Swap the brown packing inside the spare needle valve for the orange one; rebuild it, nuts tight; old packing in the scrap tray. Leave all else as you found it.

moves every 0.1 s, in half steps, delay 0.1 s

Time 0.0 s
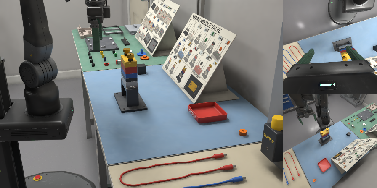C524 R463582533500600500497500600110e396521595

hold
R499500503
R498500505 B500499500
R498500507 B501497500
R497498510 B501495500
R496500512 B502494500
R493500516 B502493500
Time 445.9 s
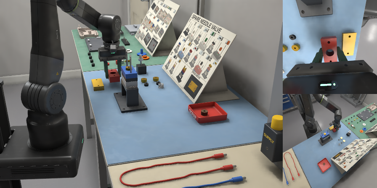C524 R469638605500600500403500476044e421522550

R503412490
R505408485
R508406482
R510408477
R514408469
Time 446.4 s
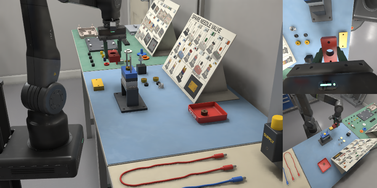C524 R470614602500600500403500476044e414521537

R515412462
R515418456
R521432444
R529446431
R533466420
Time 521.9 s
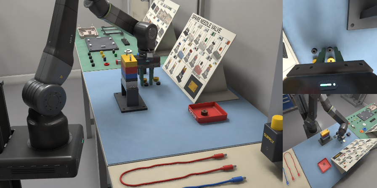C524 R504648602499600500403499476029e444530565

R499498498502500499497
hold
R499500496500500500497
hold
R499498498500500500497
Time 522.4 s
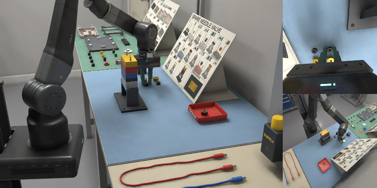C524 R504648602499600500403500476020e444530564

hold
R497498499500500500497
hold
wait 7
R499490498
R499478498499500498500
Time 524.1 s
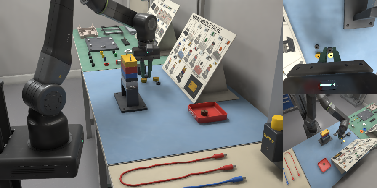C524 R504637602500600500403500476018e439527560

R496410480
R495414465
R496420452
R496424446
R496426441
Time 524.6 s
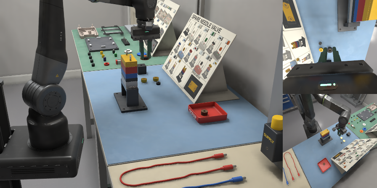C524 R504613595500600500403500476018e430523549

R494428436
R491432433
R484444427
R479458420
R472474417
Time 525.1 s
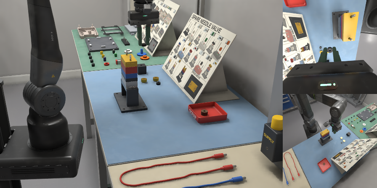C524 R501595578500600500403500476018e419521538

R465486417
R462494420
R465500428
R475510447
R483522468
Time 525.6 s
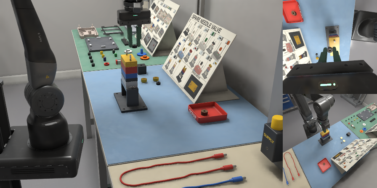C524 R492591556500600500403500476018e405521529

R490524487
R497516497
R500508500
hold
hold
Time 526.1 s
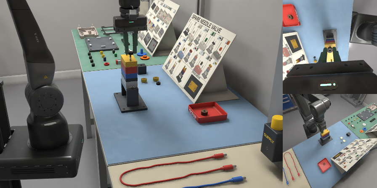C524 R490596552500600500403500476018e402521528

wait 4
R501500502
hold
hold
hold
R498502501
R496502501
hold
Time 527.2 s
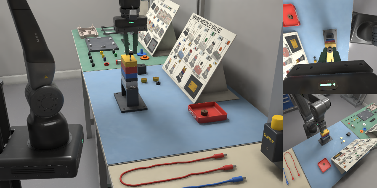C524 R490596552500600500403500476018e402521528

hold
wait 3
R500502500
R498502501
R498502501
hold
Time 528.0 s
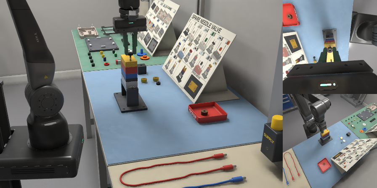C524 R489597553500600500403500476018e402521528

R500502500
R500504500
R500500500
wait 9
R499502498
hold
hold
hold
R500500500
hold
R500502500
hold
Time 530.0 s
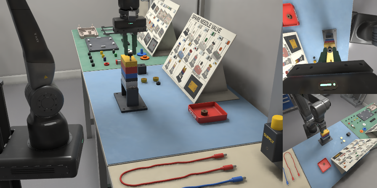C524 R489597552500600500403500476018e402521528

hold
R500502500
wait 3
R500500500
R500502500
R500506500
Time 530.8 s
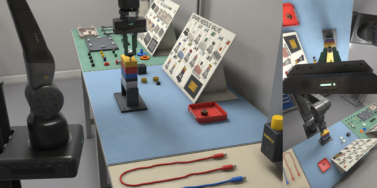C524 R489598552500600500403500476018e402521528

R500506500
R500506500
R500506500
R500506500
R500504500
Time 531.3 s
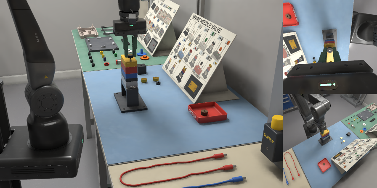C524 R489599552500600500403500476018e402521529

R500506500
R500506500
R500506500
R500500500
hold
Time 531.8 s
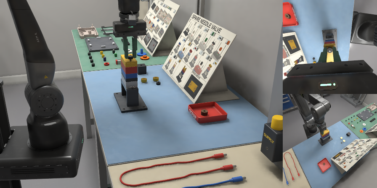C524 R489600552500600500403500476018e403521529

hold
hold
hold
hold
hold
R500502500
hold
hold
R498504501
hold
hold
R500502500
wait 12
R500500500
hold
hold
R499502498
hold
hold
hold
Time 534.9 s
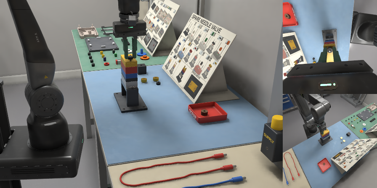C524 R489600552500600500403500476018e402521529

R500500500
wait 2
R500500500
R500502500
R500504500
hold
R500502500
R500504500
R500504500
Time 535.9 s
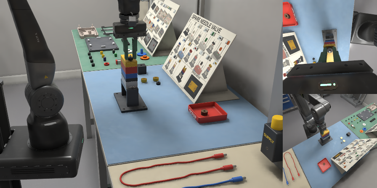C524 R489601552500600500403500476018e403521529

R500504500
R502506499
R502506499
R500500500
hold
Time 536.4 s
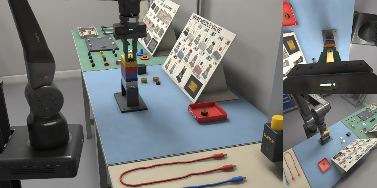C524 R490602552500600500403500476018e403521529

hold
hold
hold
hold
R500500500500500500514
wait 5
R499490498
R501478497
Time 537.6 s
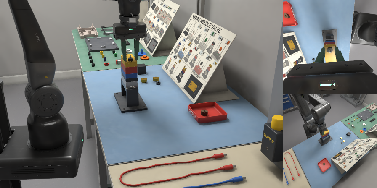C524 R490602552500600500403500476032e403521529

R502462499
R506454504
R521460526
R539474549
R552490568
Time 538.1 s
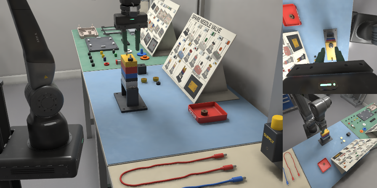C524 R492593554500600500403500476032e404521529

R555498575
R556504577
R553510576
R549526575
R543542571
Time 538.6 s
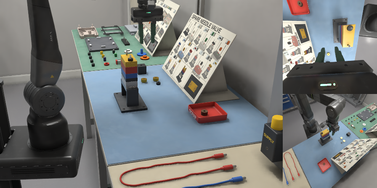C524 R506592574500600499403500476032e422521539

R532556565
R520566561
R514572557
R513574555
R512574553
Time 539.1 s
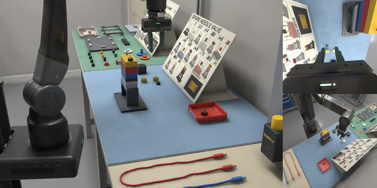C524 R515608592500600499403500476032e436525551

R511576549
R510582541
R505586530
R500582515
R495574504
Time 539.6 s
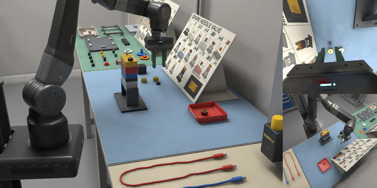C524 R518630604500600499403500476032e446530563

R496560500
R497548499
R499532498
R499520498
hold
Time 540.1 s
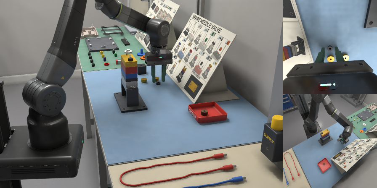C524 R518646605500600500403500476032e452534568

R497500499
hold
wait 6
R499498496
hold
hold
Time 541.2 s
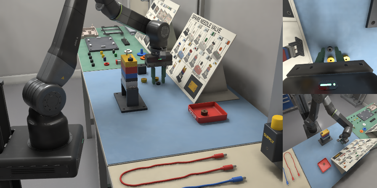C524 R518647605500600500403500476032e452534569

hold
R497500497
R499504496500500500497
hold
hold
hold
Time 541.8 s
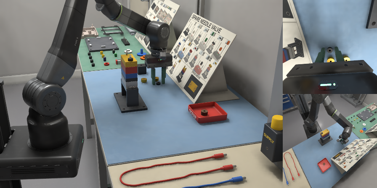C524 R518648605500600500403500476029e452535569

R497498499502500499497
hold
R499498498500500500497
hold
R497498499500500500497
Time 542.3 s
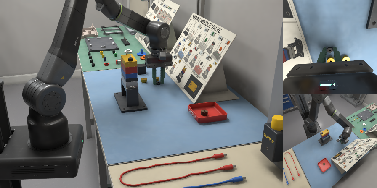C524 R518648605500600500403500476023e452534569

R497498497
R499498496500500500497
R499500498
R499500498500500500497
hold
hold
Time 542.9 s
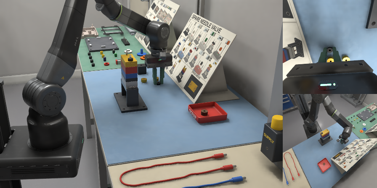C524 R517648605500600500403500476018e452534569

R497498499500500500497
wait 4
R499490498
R499478498
R497464499
R497450499
R499434498
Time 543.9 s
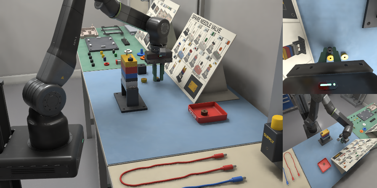C524 R517642605500600500403500476018e450533567

R499424496
R495418493
R489414487
R480414478
R473416470
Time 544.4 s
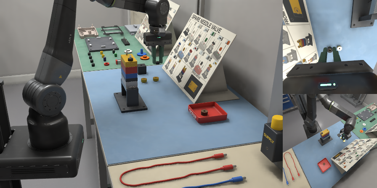C524 R516621603500600500403500476018e443529560

R470420462
R468422457
R465424454
R460426453
R454436449
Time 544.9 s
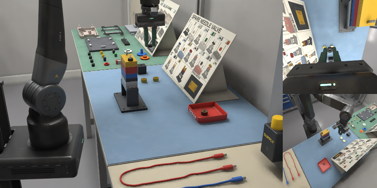C524 R507600593500600500403500476018e430523549

R449450442
R444470434
R441486433
R445494436
R449500442
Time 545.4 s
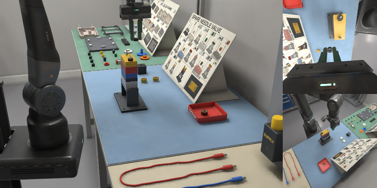C524 R493591577500600500403500476018e414521534

R462510457
R475520473
R489522487
R499518496
hold
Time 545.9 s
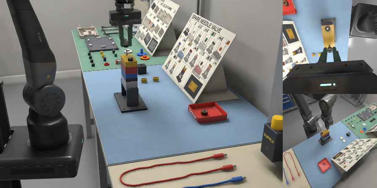C524 R485594569500600500403500476018e404521527

hold
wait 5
R500502500
hold
hold
hold
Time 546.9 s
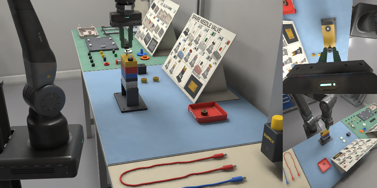C524 R486595569500600500403500476018e405521527

R500500500
R500502500
R500506500
R501506502
R501506502
R500504500
R499504498
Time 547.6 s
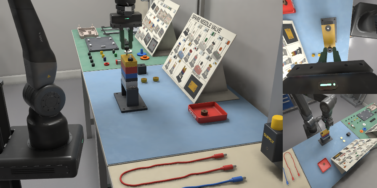C524 R486597569500600500403500476018e405521528

R500504500
R500506500
R500506500
R499506498
R499504498
